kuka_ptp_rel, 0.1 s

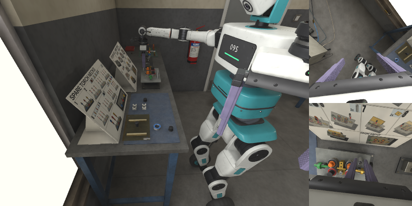R joints 75 68 -68 58 -99 94 -7, 473 -598 115, 0 0 -100, -8 -100 0, 27. L joints 156 79 -121 117 -63 114 -89, 306 378 323, 0 0 -100, 76 -65 0, 128. Torso joints 382. Base. Camera 532 523 542, -11 -80 -59, -99 13 1

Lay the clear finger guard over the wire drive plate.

R: PTP_REL {A1 0.43, A2 0.09, A3 0.09, A4 0.17, A5 -0.11, A6 0.53, A7 0.06}
L: PTP_REL {A1 0.02, A2 0.05, A3 0.00, A4 0.01, A5 -0.02, A6 0.03, A7 -0.02}
